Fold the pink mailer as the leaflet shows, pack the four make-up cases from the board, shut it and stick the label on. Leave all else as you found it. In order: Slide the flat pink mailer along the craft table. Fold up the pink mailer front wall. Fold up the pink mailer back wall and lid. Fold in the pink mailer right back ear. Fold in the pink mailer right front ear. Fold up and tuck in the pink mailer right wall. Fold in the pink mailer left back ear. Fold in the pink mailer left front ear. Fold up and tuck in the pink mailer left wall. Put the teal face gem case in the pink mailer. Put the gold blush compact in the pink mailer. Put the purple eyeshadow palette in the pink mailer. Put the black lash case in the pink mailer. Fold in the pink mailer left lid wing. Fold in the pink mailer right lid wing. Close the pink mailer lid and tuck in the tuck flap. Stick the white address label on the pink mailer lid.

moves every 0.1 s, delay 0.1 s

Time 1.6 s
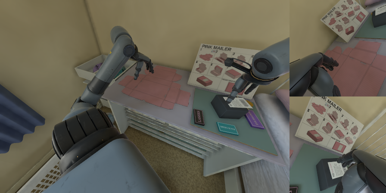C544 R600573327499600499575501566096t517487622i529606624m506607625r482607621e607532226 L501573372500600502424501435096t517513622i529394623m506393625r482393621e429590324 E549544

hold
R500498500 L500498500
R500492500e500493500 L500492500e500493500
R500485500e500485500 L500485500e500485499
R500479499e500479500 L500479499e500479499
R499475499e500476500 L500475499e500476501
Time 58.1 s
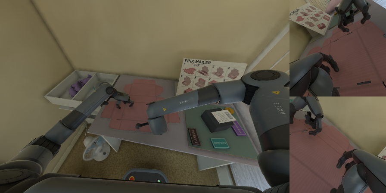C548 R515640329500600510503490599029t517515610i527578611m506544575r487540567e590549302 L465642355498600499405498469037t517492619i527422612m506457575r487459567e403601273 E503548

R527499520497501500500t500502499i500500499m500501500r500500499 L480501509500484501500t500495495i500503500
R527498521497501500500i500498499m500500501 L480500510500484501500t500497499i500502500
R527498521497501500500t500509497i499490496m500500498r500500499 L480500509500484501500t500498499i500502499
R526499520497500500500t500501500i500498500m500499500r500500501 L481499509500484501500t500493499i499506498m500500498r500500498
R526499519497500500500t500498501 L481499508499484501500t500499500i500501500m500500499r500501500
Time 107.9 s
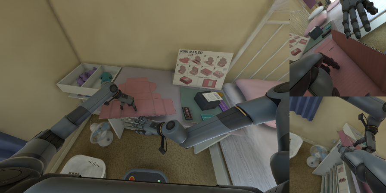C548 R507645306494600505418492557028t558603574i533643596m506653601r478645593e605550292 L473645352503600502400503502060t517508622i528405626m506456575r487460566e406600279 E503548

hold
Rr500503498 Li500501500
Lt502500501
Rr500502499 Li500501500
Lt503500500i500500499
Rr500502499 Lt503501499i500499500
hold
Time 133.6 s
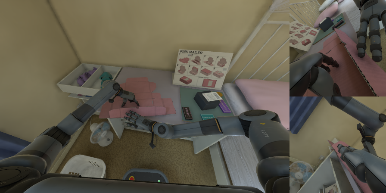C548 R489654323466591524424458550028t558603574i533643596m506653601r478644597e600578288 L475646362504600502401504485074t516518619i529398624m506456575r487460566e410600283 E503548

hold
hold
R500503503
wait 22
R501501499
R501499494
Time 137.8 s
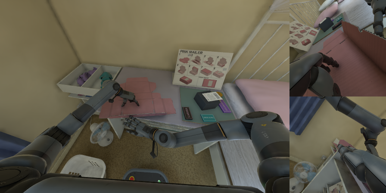C548 R489655312466591524424459551028t558603574i533643596m506653601r478644598e602579286 L475646362504600502401504486075t516518619i529398624m506456575r487460566e410600283 E503548

R499502503
Rr500501498
hold
hold
Rr500501499
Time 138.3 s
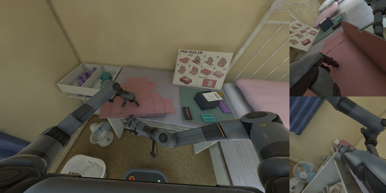C548 R489655313466591524424459550028t558603574i533643596m506653601r478644597e602579286 L475646362504600502401504486075t516518619i529398624m506456575r487460566e410600283 E503548

Rr500500501
hold
Rr500500499
Rr500500499
hold
Rr500500501
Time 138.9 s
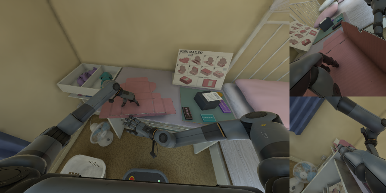C548 R489655313466591524424459550028t558603574i533643596m506653601r478644597e602579286 L475646362504600502401504486075t516518619i529397624m506456575r487460566e410600283 E503548

hold
Rr500501500
Rr500500499
Rr500498501
Rr500500499
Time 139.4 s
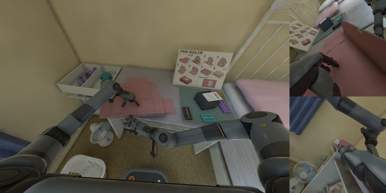C548 R489655313466591524424459551028t558603574i533643596m506653601r478644598e602579286 L475646362504600502401504486075t516518619i529397624m506456575r487460566e410600283 E503548

Rr500499500
Rr500504495
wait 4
Rr500504494
hold
Rr499504493
Rr499504493
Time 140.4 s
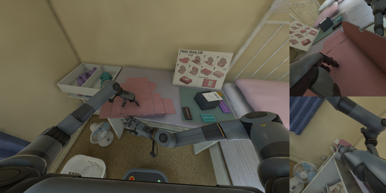C548 R489655313466591524424459551028t558603574i533643596m506653601r478641601e602579286 L475646362504600502401504486075t516518619i529397624m506456575r487460566e410600283 E503548

R500500502r499504493
Rr500504493
Rr500504492
hold
Rr500501496
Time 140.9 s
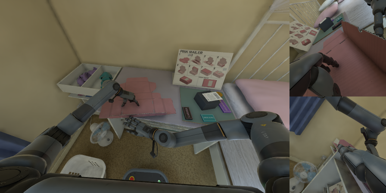C548 R489655313466591524424459551028t558603574i533643596m506653601r478644597e602579286 L475646362504600502401504486075t516518619i529398624m506456575r487460566e410600283 E503548

Rr500502496
hold
Rr500502498
Rr500501499
Rr500501500
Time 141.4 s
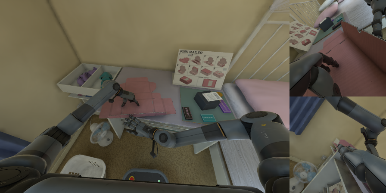C548 R489655313466591524424459550028t558603574i533643596m506653601r478646593e602579286 L475646362504600502401504486075t516518619i529398624m506456575r487460566e410600283 E503548

Rr500500501
hold
Rr500500501
Rr500500501
Rr500500501
Rr500499501
R499500505r500500501
R499499510r500499501
R499497515r500499501
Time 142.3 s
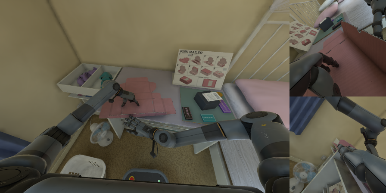C548 R489655313466591524424459551028t558603574i533643596m506653601r478645596e602579287 L475646362504600502401504486075t516518619i529398624m506456575r487460566e410600283 E503548

R499498517
R499500517e497497504
R499502517r500500501e496498504
R499503515e496500503
Rr500501499
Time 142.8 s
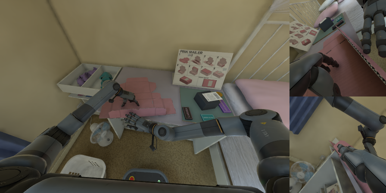C548 R489654321466591524424459550028t558603574i533643596m506653601r478643598e601578288 L475646362504600502401504485075t516518619i529397624m506456575r487460566e410600283 E503548

R499501504r500499500
Rr500501498
Rr500502497
Rr500502498
hold
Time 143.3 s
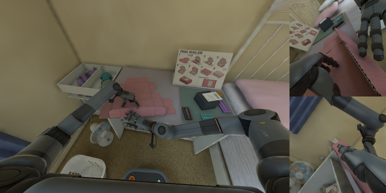C548 R489654322466591524424458550028t558603574i533643596m506653601r478644597e600578289 L475646362504600502401504485075t516518619i529397624m506456575r487460566e410600283 E503548

hold
Rr500501499
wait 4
R500501504
R500500506498500498500
R501500508497500497500 L497514499
R501501508496501496500
R501502508496501495500
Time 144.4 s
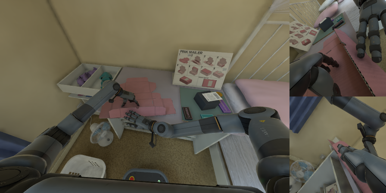C548 R489654323468592523423461550028t558603574i533643596m506653601r478644597e599576290 L475646362504600502401504485075t516518619i529398624m506456575r487460566e410600283 E503548

R501502508496501495500
R501503508496500495500
R501504509496500495500
R501505508495501495500
R501506508495501495500r500499501
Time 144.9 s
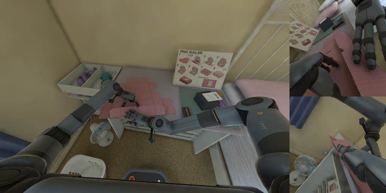C548 R490654326475595518420470552028t558603574i533643596m506653601r478645596e596569296 L475646362504600502401504485075t516518619i529398624m506456575r487460566e410600283 E503548

R501507510494501494500
R501509510493501493500r500497504 Lt501499500
R499502502500500501500r501497504
hold
R500503501r501495505 Lt501500500
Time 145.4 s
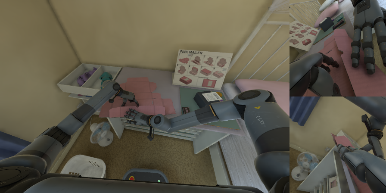C548 R490654327478596518419472551028t558603574i533643596m506653601r478647594e595567297 L475646363504600502401505485074t516518618i529398625m506456575r487460566e411600283 E503548

Rr501495506
hold
hold
Rr501495506
hold
Rr501494507
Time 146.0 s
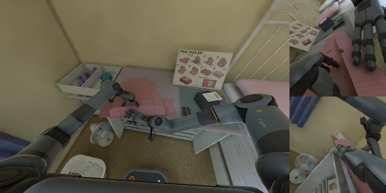C548 R490654327477596518419471551028t558603574i533643596m506653601r478646595e595568297 L475646362504600502401505485074t516518618i529399625m506456575r487460566e410600283 E503548

hold
Lt502500500
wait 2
Lt501500501
hold
Rr501494506
hold
Rr501494507
Rr501494507
Lt501499500
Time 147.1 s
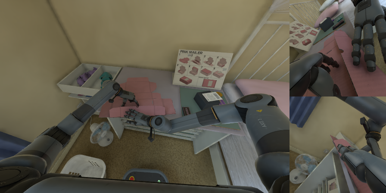C548 R490654327477596518419471551028t558603574i533643596m506653601r478645596e595568297 L475646362504600502401505485075t517519619i529399625m506456575r487460566e410600283 E503548

Rr501494506 Lt501498500
hold
Rr501494506 Lt501499500
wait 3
Rr501493507
hold
Lt500500501
hold
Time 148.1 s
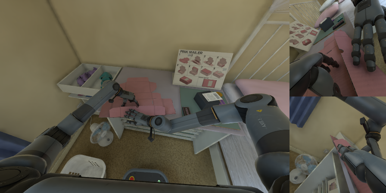C548 R489653327477596518419471551028t558603574i533643596m506653601r478644597e595568297 L475646362505600502401505485074t517518618i529399625m506456575r487460566e410600283 E503548

Rr501493507
hold
Rr501493508
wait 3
Rr501493507
hold
hold
R501507502
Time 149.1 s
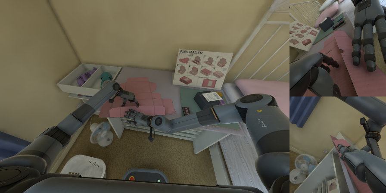C548 R489653327477596518419471551028t558603574i533643596m506653601r478644597e595568297 L475646362504600502401505485075t516519618i529399625m506456575r487460566e410600283 E503548

R501508503 Lt501498500
hold
Lt501499500
hold
hold
